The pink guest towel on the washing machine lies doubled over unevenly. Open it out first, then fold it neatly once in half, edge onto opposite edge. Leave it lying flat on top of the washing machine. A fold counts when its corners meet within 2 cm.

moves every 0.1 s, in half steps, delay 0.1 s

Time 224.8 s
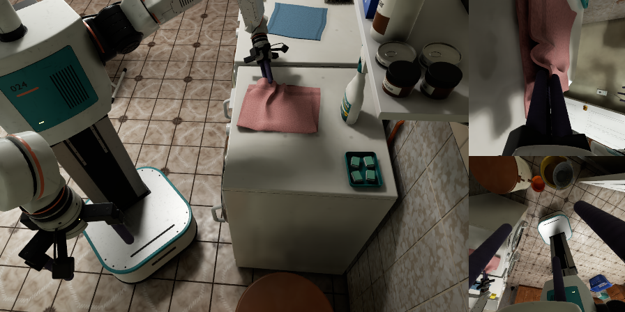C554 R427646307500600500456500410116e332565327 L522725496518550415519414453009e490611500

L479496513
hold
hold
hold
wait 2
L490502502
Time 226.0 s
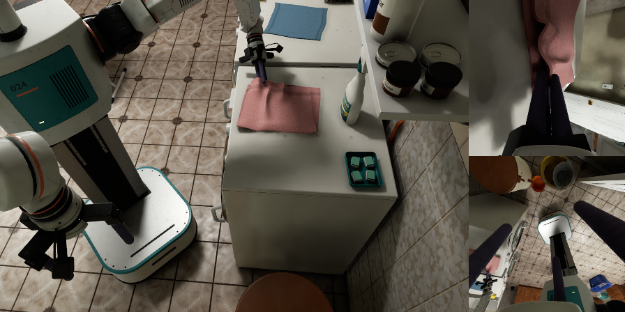C554 R427646307500600500456500410116e332565326 L516728498516551415512414450009e489613503

L498498500
L498498500
L498496500500500500519
L498494498
L500494498500502500500
hold
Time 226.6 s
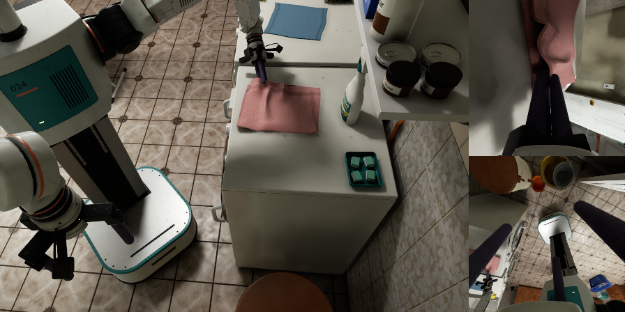C554 R427646307500600500456500410116e332565326 L517728498516551415511414450018e489612502

L500498508
L503498536
L504498558
L500498542
hold
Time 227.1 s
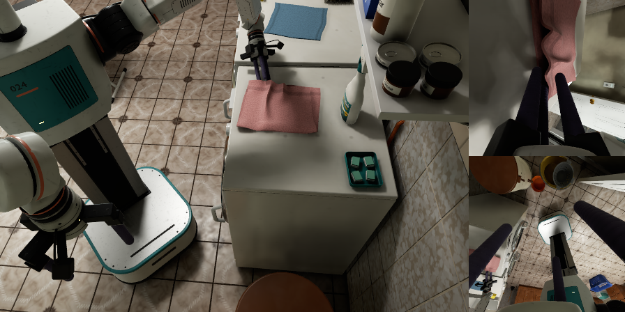C554 R427646307500600500456500410116e332565326 L518728506515551415511414450028e488616506

hold
hold
hold
hold
L519474517506490508509
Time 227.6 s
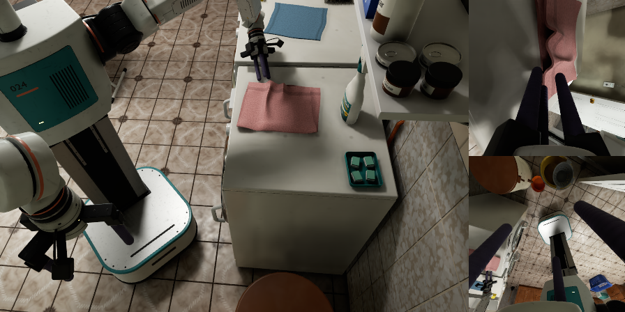C554 R427646307500600500455500410116e332565326 L518728506515551415511414450028e488616506

L541450528511480518515
L549452516513478523500
L548470500511478522504
L545482488509478524500
L539488477507476524504
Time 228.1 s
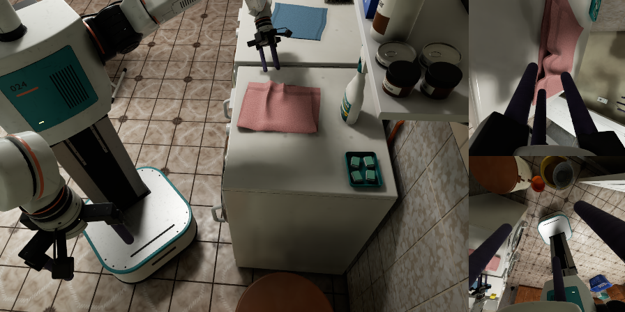C554 R427646307500600500456500410116e332565326 L530719509519562424535423446047e492608493

L535490467505476522500
L538490459505478522504
L542492450505478522500
L546494440503478520500
L552498436503484514500
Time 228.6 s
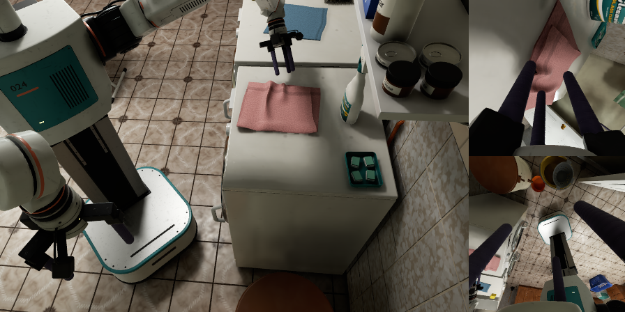C554 R427646307500600500455500410116e332565327 L541717498520570432562437454055e496606476

L555504434502492508500
L552520436500496502500
L546534444
L527522467
L506504490
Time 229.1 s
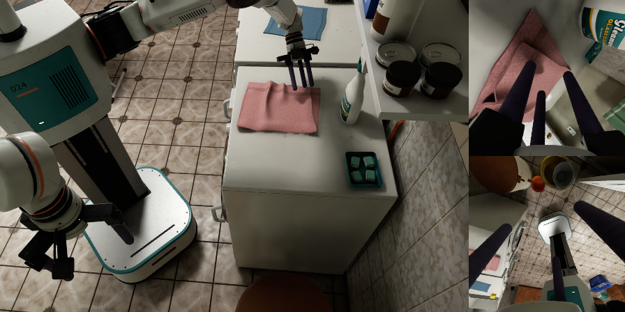C554 R427646307500600500456500410116e331565327 L556723481520572433569441457055e498611467

hold
hold
hold
hold
L498500500
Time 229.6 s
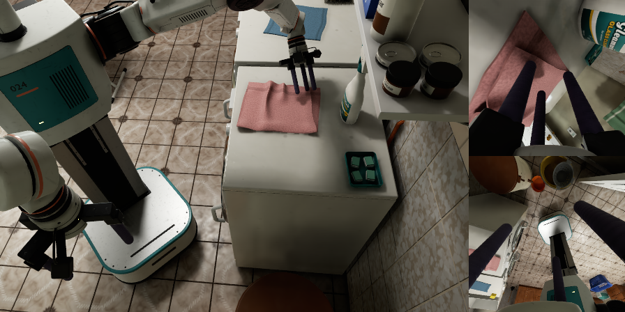C554 R427646307500600500455500410116e331565327 L556723481520572433568441457055e498610466

L498504498
L498508498
L498508500
L498508502
L496508502
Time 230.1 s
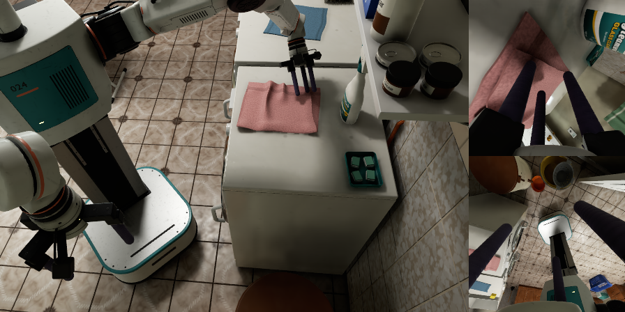C554 R427646307500600500456500410116e331565327 L556725480520572433568441457055e499612467

L496508502
L498506502
L498496500
hold
hold
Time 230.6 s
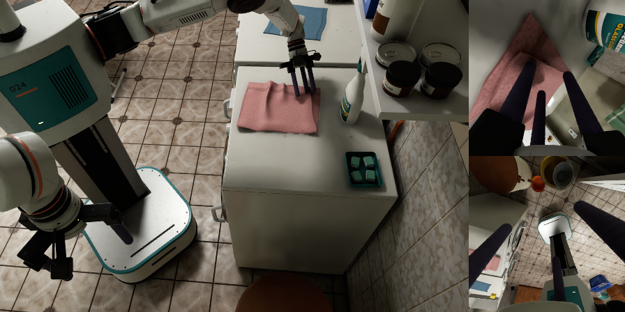C554 R427646307500600500455500410116e332565327 L556726480521572433568441457055e499612467

hold
hold
hold
L502500502
L508500502
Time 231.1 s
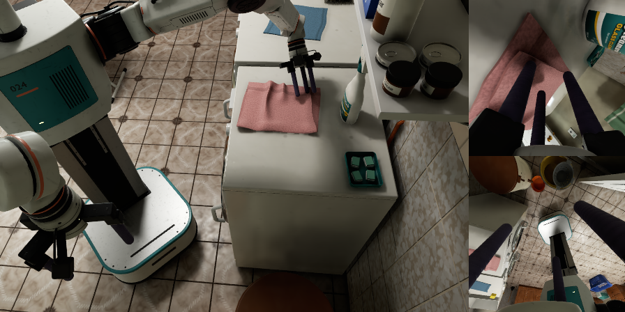C554 R427646307500600500456500410116e331565327 L556726480521572433568441457055e499613467

L514498501
L516498501
L510500500
hold
hold
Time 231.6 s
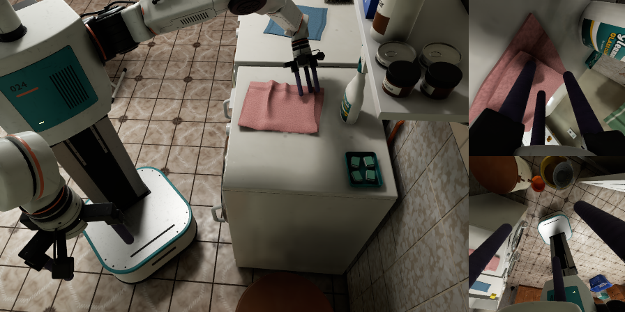C554 R427646307500600500456500410116e332565327 L560726481520572433568441457054e499614468

L498490500
L496480504
L487470516492500502500
L475466531484500505500
L462470545478498507500
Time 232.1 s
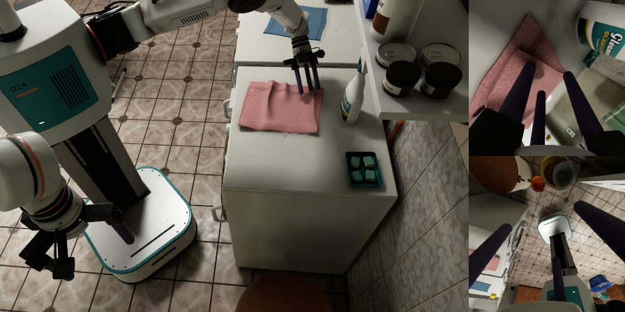C554 R427646307499600500456500410116e331565327 L558722483520569431569440460055e498612472

L452480552474498509500
L444492552474498511500
L440502546473500513500
L439514530478500511500
L441526516484498507500
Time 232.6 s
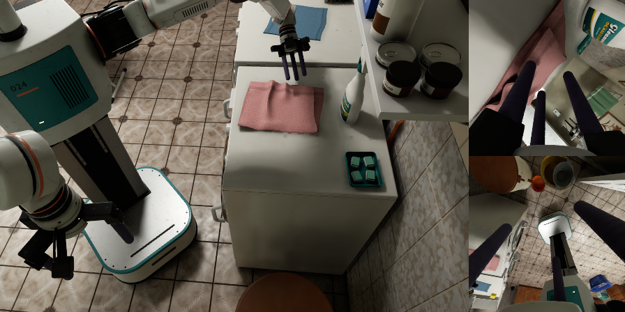C554 R427646307500600500456500410116e331565327 L546719495515555418575440474055e496617489

L462518505490498504500
L486504499496500502500
hold
hold
L494500492
